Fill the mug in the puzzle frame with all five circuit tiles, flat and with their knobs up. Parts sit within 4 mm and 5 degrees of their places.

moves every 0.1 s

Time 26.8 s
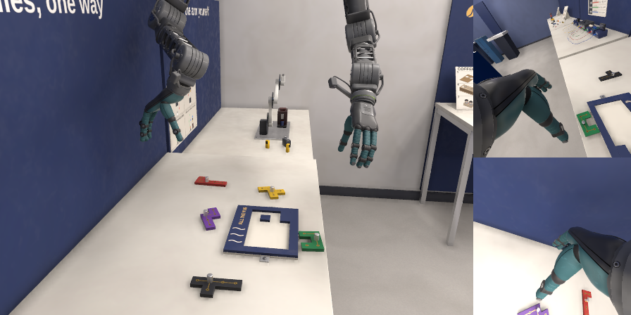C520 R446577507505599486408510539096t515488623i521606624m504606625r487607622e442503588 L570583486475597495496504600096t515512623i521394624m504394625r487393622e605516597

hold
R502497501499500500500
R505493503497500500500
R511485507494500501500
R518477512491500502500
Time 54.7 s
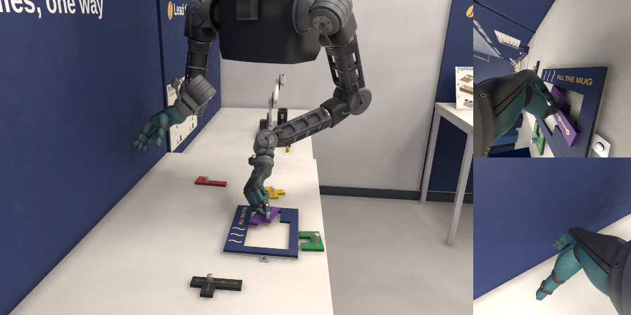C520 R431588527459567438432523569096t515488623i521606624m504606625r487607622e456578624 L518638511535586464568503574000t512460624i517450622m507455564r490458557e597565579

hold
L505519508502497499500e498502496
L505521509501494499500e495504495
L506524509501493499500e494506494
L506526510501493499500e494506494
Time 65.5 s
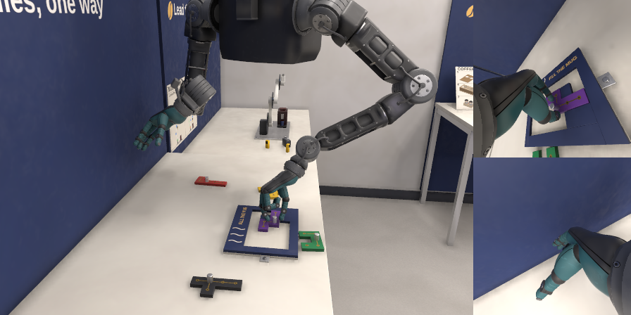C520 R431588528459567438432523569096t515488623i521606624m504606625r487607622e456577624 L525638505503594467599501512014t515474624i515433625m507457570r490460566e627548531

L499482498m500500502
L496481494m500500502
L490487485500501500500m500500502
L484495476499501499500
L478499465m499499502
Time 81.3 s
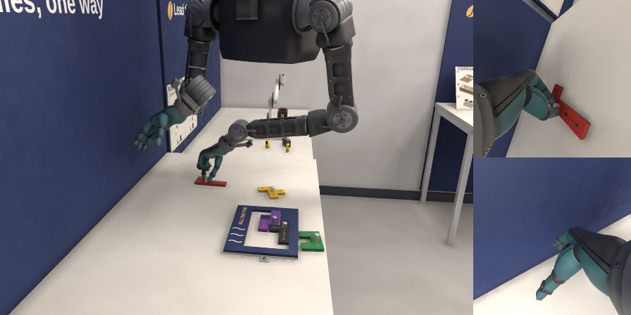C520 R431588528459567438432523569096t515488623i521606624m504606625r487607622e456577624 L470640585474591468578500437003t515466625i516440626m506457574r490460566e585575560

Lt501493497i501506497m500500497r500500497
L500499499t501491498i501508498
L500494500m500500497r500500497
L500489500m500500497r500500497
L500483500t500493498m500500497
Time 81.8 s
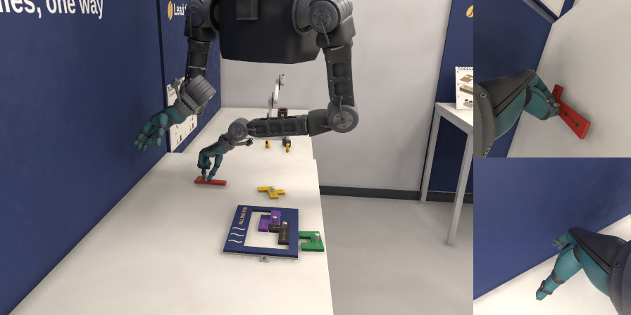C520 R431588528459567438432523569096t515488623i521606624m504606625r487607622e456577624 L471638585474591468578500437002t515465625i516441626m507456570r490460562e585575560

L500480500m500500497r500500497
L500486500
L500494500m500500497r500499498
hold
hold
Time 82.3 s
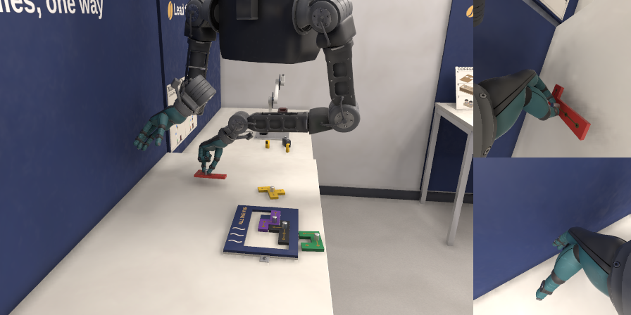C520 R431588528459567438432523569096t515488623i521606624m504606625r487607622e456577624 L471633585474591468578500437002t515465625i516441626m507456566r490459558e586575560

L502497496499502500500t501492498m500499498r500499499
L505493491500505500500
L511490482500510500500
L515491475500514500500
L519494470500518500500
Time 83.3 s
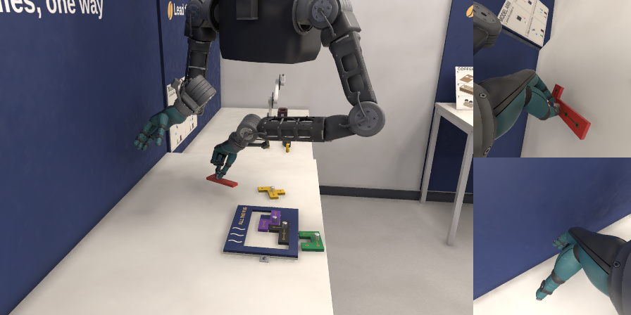C520 R431588528459567438432523569096t515488623i521606624m504606625r487607622e456577624 L484629563463591484540500409002t515465625i516441626m507455564r490458557e591567515

L520500466501520500500e502474454
L520500467501520500500e501474460
L520501466500520499500e500475466
L520501466500520499500e500478473
L520500466500520499500
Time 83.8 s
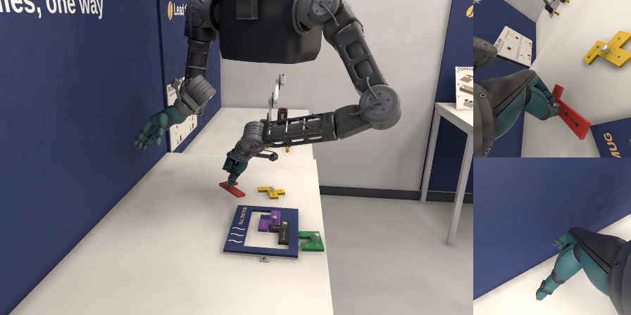C520 R431588528459567438432523569096t515488623i521606624m504606625r487607622e456577624 L494629546460592498507500400002t515465625i516441626m507455564r490458557e591555495

L520500466501520499500
L519500466501520499500
L519500467501520499500
L520500467500520499500
L519500467500520500500
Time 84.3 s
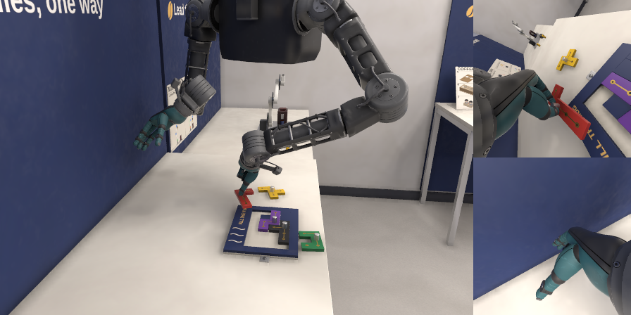C520 R431588528459567438432523569096t515488623i521606624m504606625r487607622e456577624 L504629529463592512472502404002t515465625i516441626m507455564r490458557e591547488

L519500467500519500500
L518500469500519499500
L515501474499516499500
L511504480499512499500
L507509489500507499500
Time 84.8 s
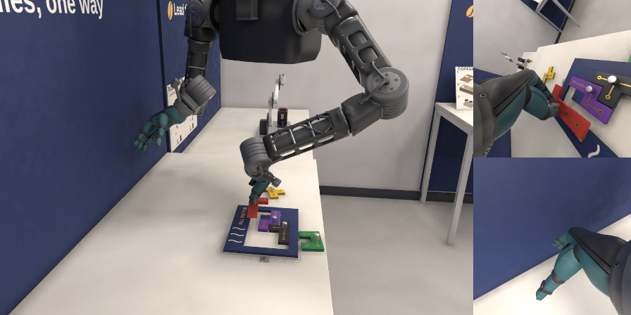C520 R431588528459567438432523569096t515488623i521606624m504606625r487607622e456577624 L512629515468592522445501416002t515465625i516441626m507455564r490458557e589544485

L503512495
L500513499500501500500
L500511500
L500506500499500500500
hold
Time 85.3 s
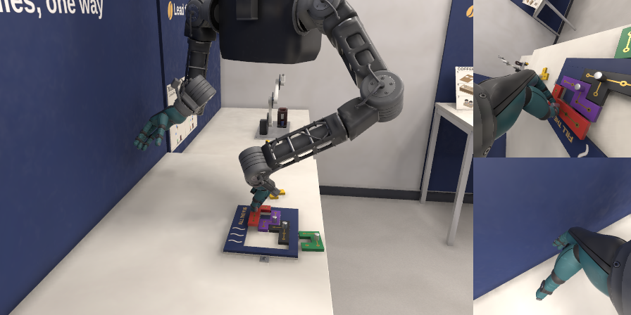C520 R431588528459567438432523569096t515488623i521606624m504606625r487607622e456577624 L513635514469592523443502418002t515465625i516441626m507455564r490458557e587546486

hold
L500502500500501500500
L500504501
L500504501500501499500
L500503501
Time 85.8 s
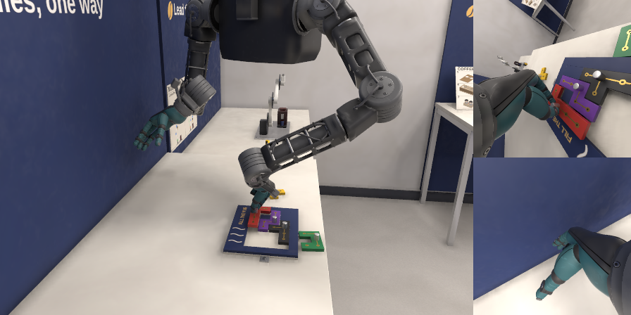C520 R431588528459567438432523569096t515488623i521606624m504606625r487607622e456577624 L513636514470592523442502419002t515465625i516441626m507455564r490458557e586547486

L500503500
L500504500
L500505500
L500504501
L500504500
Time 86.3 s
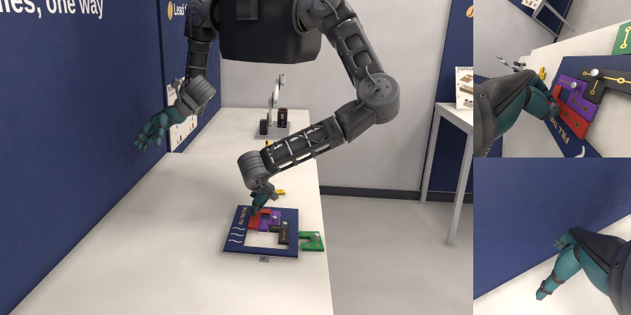C520 R431588528459567438432523569096t515488623i521606624m504606625r487607622e456577624 L513638514470593523442502419002t515465625i516441626m507455564r490458557e585548486

L500504500
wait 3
Lt501496499i501504499
Lt500499500i500501500
Lt500502500i500498500
Lt500504500i499496500
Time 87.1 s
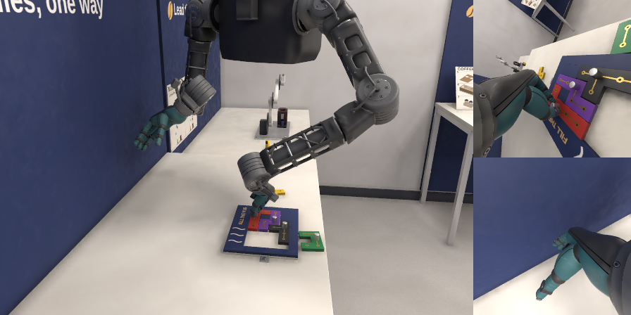C520 R431588528459567438432523569096t515488623i521606624m504606625r487607622e456577624 L513639514470593523442502419005t515467625i516439626m507455564r490458557e585548487

Lt500508499i499492499m500500502r500501502
Lm500502504r500501505
Li500496500m500501503r500501506
Lt500501500i500499500m500502505r500501506
L500497500
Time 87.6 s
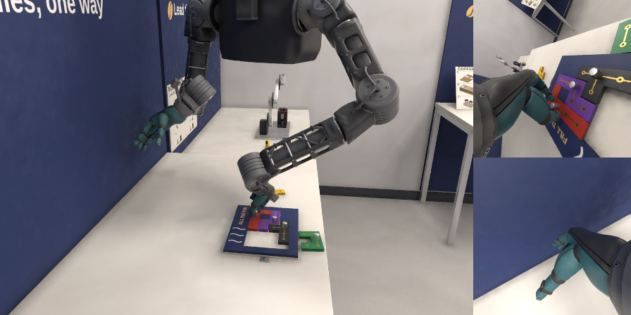C520 R431588528459567438432523569096t515488623i521606624m504606625r487607622e456577624 L513639514470593523442502419014t515474624i515432625m507457569r490460564e585548487

L500491500i500501500m500501504
L501484499r500500501
L502481498500501499500m499500502
L506484496498503497500m499499502
L511491492496505495500
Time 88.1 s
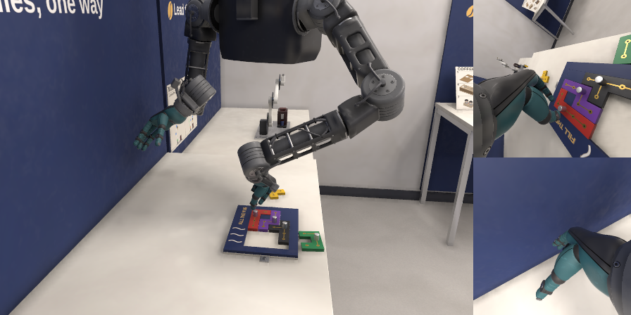C520 R431588528459567438432523569096t515488623i521606624m504606625r487607622e456577624 L514632513473594522440502420013t515474624i515433626m506458573r490460566e587545485

L517497487494507492500
L521499483492510490500m500499501e495491492
L523499481490511489500
L525499481489511489500
L526500482488511489500
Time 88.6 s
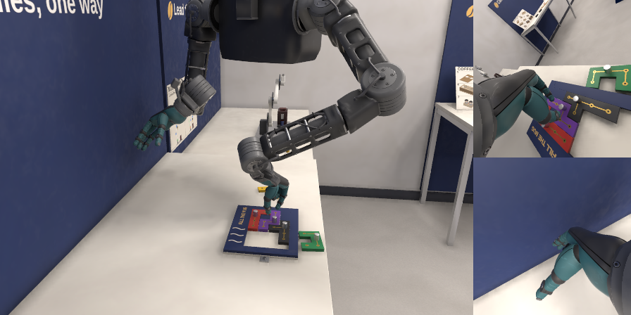C520 R431588528459567438432523569096t515488623i521606624m504606625r487607622e456577624 L526631503492599509427501432014t515474624i515433626m506457574r490460566e586541482

L526500482488512489500
L526500482488512490500
L526500482487511490500
L526500482487511491500
L525501482487511492500
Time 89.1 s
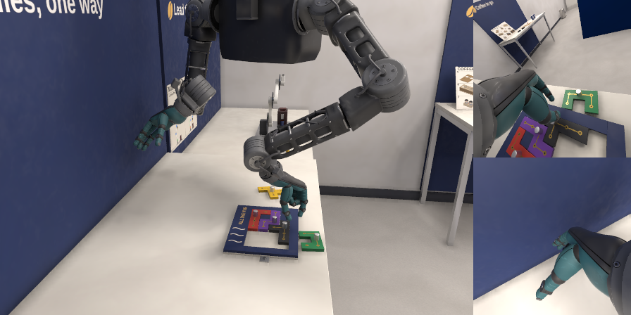C520 R431588528459567438432523569096t515488623i521606624m504606625r487607622e456577624 L540631493508599487415500448014t515474624i515433626m506457574r490460566e587539480

L526501482486512492500
L526502483486511493500
L523503485488510494500
L519506488490508495500
L513506492493505497500
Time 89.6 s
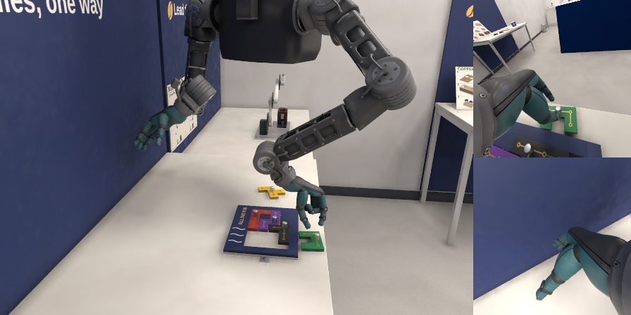C520 R431588528459567438432523569096t515488623i521606624m504606625r487607622e456577624 L551633484514593465407500463014t515474624i515433626m506457574r490460566e589538480

L507506496496503499500
L502504498
L500502500
hold
L500500500
hold
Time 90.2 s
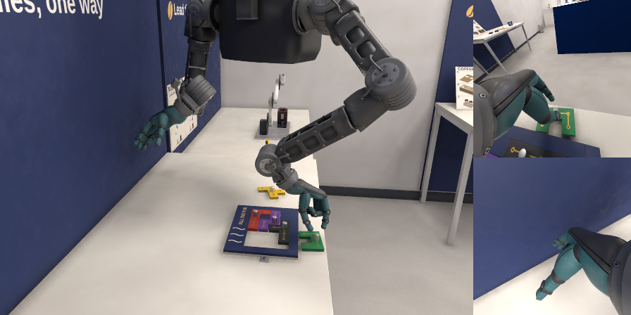C520 R431588528459567438432523569096t515488623i521606624m504606625r487607622e456577624 L552634483513592463406499465014t515474624i515433626m506457574r490460566e589538481

hold
L500504500500499499500
L500508500
L500512500
L500513500
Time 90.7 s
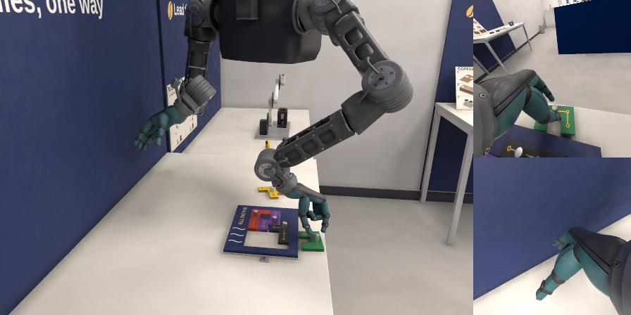C520 R431588528459567438432523569096t515488623i521606624m504606625r487607622e456577624 L552638483515592463407500464014t515474624i515433626m506457574r490460566e588540481

L501511500
L500509501
hold
hold
hold
Lt500496500i500506500
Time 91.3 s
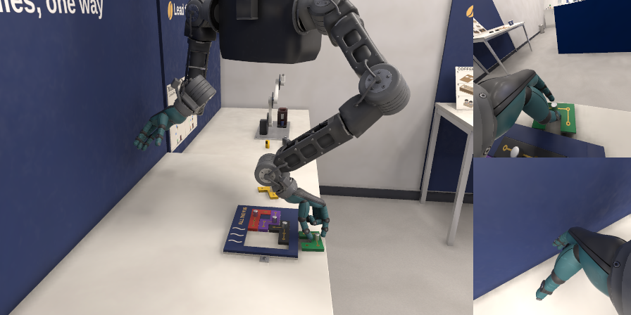C520 R431588528459567438432523569096t515488623i521606624m504606625r487607622e456577624 L553641483514592463407500464014t515473624i515433626m506457574r490460566e587542482

hold
Lt500496500i501506500
Lt500496500i501506500
Li501506500
Lt499497500i500506500
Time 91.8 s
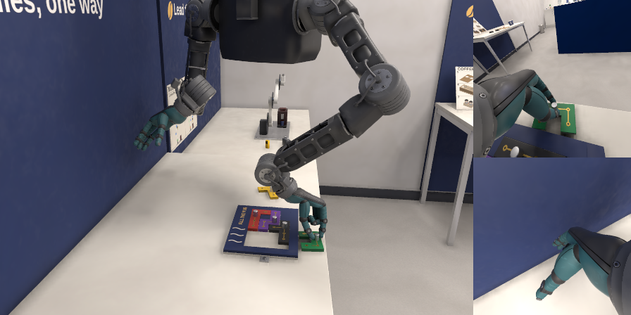C520 R431588528459567438432523569096t515488623i521606624m504606625r487607622e456577624 L553641483514592463407500464004t515468624i516442626m506457574r490460566e587542482

Lt500499500i500503499
Lt501495498i501506497m500500499r500500499
Lt501493498i501508497m500500497r500500497
Lt501492498
L500497500m500500497r500500497
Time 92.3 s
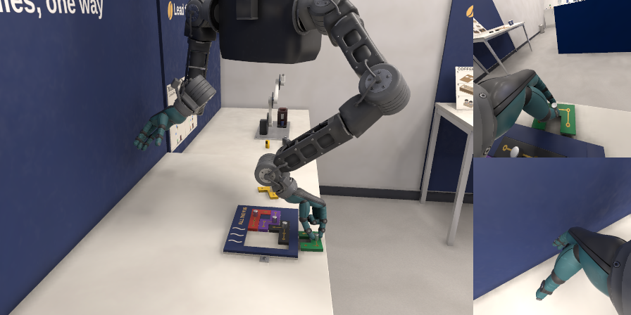C520 R431588528459567438432523569096t515488623i521606624m504606625r487607622e456577624 L552641483514592463407500464003t515468624i516443626m506457571r490460563e587542482

L500492500m500500497r500500497
L500486499m500500497
L500481500m500500497r500500497
L500482500
Lm500500497r500499498
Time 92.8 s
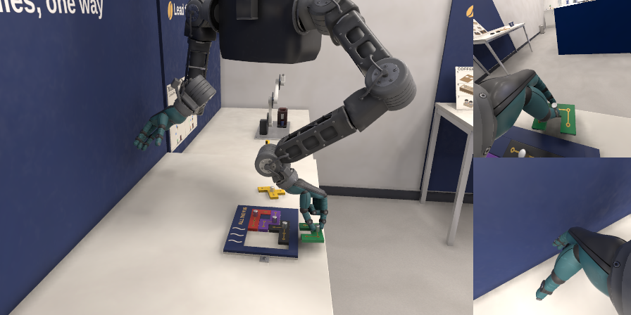C520 R431588528460567438432523569096t515488623i521606624m504606625r487607622e456577624 L553633483514592463407500464003t515468624i516443626m506456567r490460559e589538481

hold
L500500500499500499500
Lm500499498r500499499
L500500500
L499498500500499500500
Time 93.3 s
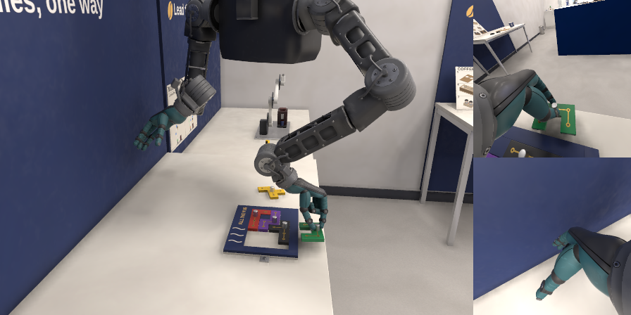C520 R431588528459567438432523569096t515488623i521606624m504606625r487607622e456577624 L553633483515591462407500464004t515468624i516443626m506455564r490458557e589538481

L498495500500496500500
L495491499500492500500
L492490499500487500500
L490492499500484501500
L489496499500481500500
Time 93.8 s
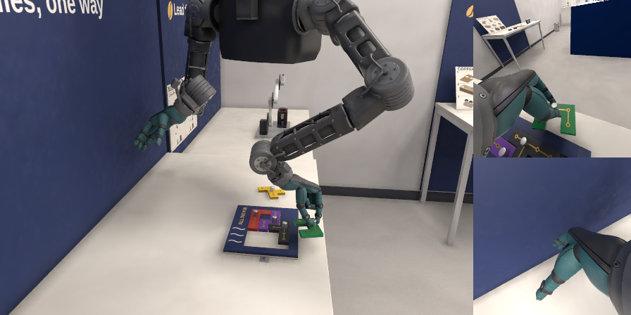C520 R431588528459567438432523569096t515488623i521606624m504606625r487607622e456577624 L549629483522591466416500446004t515468624i516443626m506455564r490458557e589538480

L489499500500480500500
L489500499500480500500
L489500499500481501500e493501498
R500500500 L489500499500481500500
L489500499500480500500
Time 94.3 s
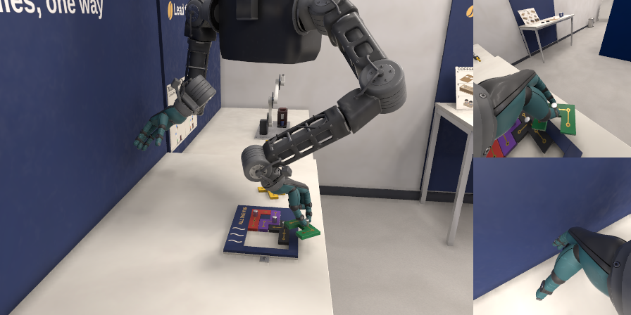C520 R431588528459567438432523569096t515488623i521606624m504606625r487607622e456577624 L544629483532591475439500421004t515468624i516443626m506455564r490458557e585539480

L489500499500480500500
L490500498500480501500
L489500498500480501500
L489500499500480500500
L489500499500480500500
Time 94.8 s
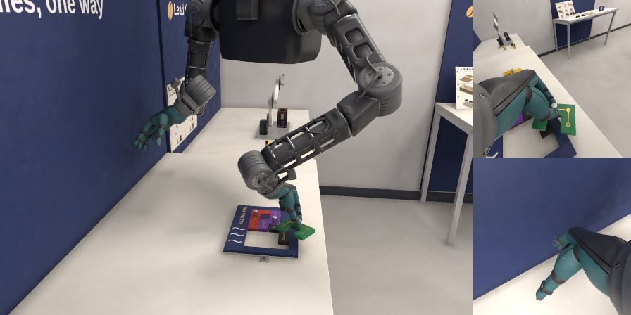C520 R431588528459567438432523569096t515488623i521606624m504606625r487607622e456577624 L539629483539591488471500404004t515468624i516443626m506455564r490458557e583541481

L490500499500480500500
L490500498500480501500
L490499498500481500500
L490500498500481500500
L490500499500480500500
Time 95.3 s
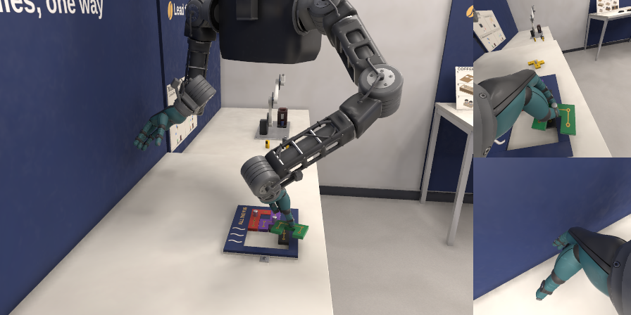C520 R431588528459567438432523569096t515488623i521606624m504606625r487607622e456577624 L534629483541591502505500400004t515468624i516443626m506455564r490458557e584542482

L490500499499480501500
L491500498499480500500
L491500498500480500500
L490500499500480500500
L490500499500481501500e507497501
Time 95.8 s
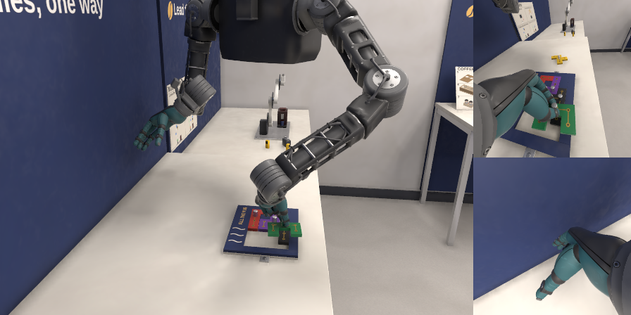C520 R431588528459567438432523569096t515488623i521606624m504606625r487607622e456577624 L528629483538591515540499408004t515468624i516443626m506455564r490458557e587543483

L490500499500481500500
L491499498500480500500
L491500499500480500500
L491500499500480500500
L490500499499480500500
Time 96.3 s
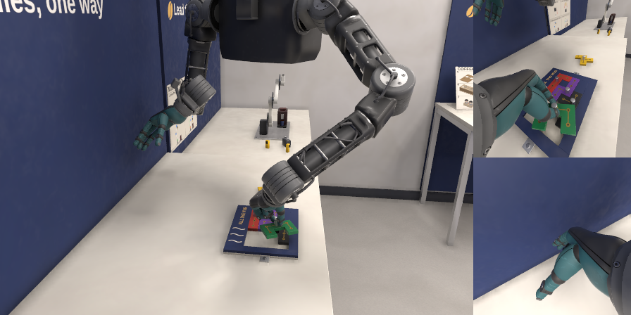C520 R431588528460567438432523569096t515488623i521606624m504606625r487607622e456577624 L523629483531591527569499427004t515468624i516443626m506455564r490458557e591542484

L490500499499480501500
L492500499500480501500
L491500499500480500500
L491500499500480500500
L490500500500480500500
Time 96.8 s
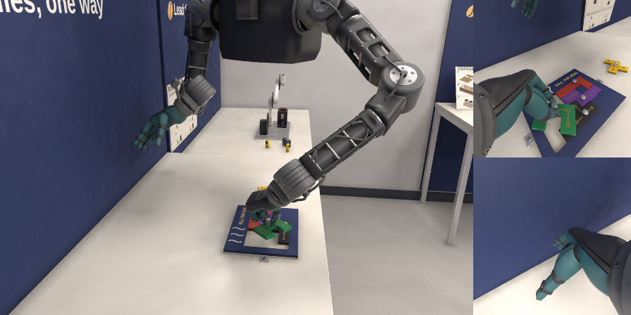C520 R431588528459567438432523569096t515488623i521606624m504606625r487607622e456577624 L518629483519591536590499455004t515468624i516443626m506455564r490458557e597541486

L491499499500480500500
L491500499500480500500e512494502
L491500499500480500500
L492500500499480500500
L491500500499481500500
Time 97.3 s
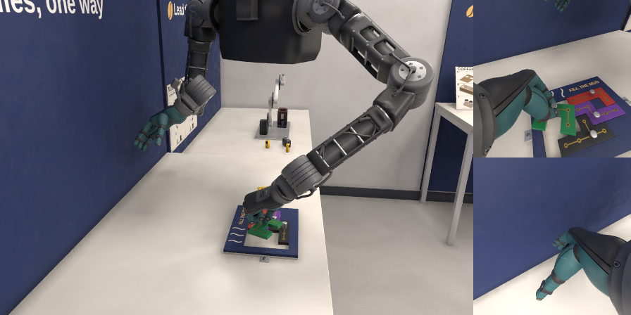C520 R431588528460567438432523569096t515488623i521606624m504606625r487607622e456578624 L513629483506592540599498489004t515468624i516443626m506455564r490458557e603539488

L491500500500481500500
L491500500500480500500
L492500500500480500500
L493501501500483500500
L493501500500486501500
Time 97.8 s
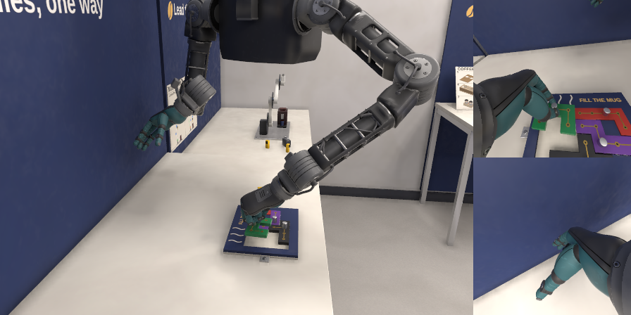C520 R431588528459567438432523569096t515488623i521606624m504606625r487607622e456577624 L508629484493591540598498521004t515468624i516443626m506455564r490458557e607537489

L495505500500491501500
L498510500500495500500
L500513501t500492498
L500512500
L500508500
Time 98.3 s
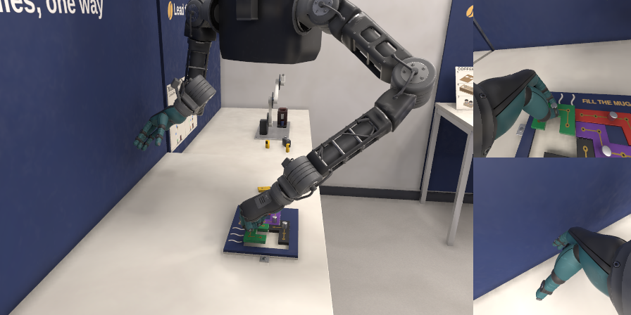C520 R431588528459567438432523569096t515488623i521606624m504606625r487607622e456577624 L507634484490591540596498528004t514467624i516443626m506455564r490458557e606539490

L500504499499500500500
hold
L500500500
hold
hold
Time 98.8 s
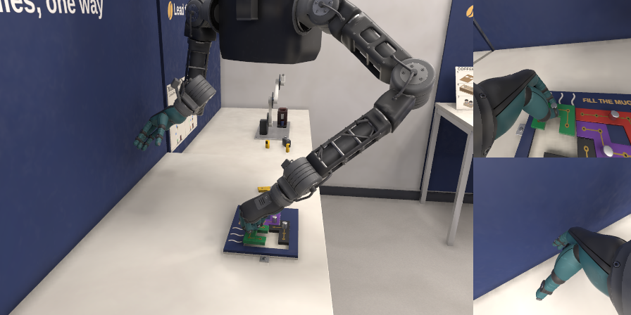C520 R431588528459567438432523569096t515488623i521606624m504606625r487607622e456577624 L507635483490592539596498528003t514467624i516443626m506455564r490458557e606540490

L501501501500497500500
L501503502499495500500
L501504502499496500500
L500503501
L500503500
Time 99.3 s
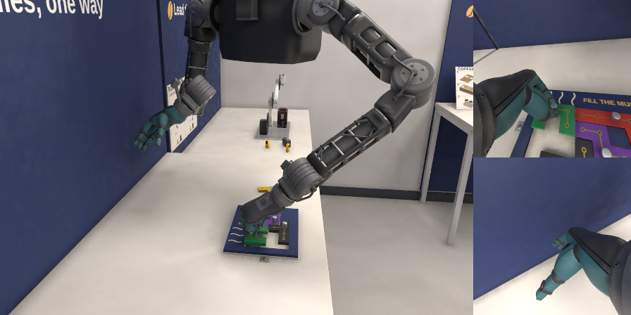C520 R431588528459567438432523569096t515488623i521606624m504606625r487607622e456577624 L507636484488592537595499533003t514467624i516443626m506455564r490458557e607540491

L500504500
L500505500
L500505500
L499504500
L499503500e497500498
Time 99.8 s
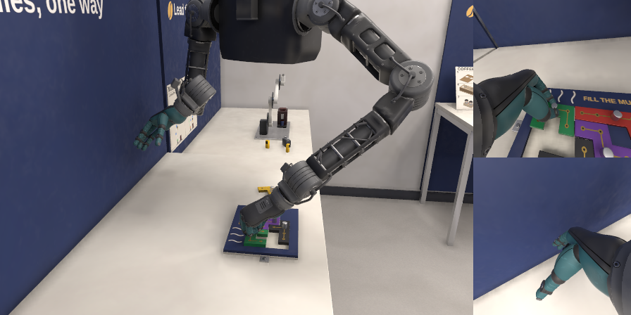C520 R431588528459567438432523569096t515488623i521606624m504606625r487607622e456577624 L507638484488592538595499533004t515468624i516444626m506455564r490458557e606541491

hold
hold
Lt502492498i501506498
L500500500
Lt502494499i501505499
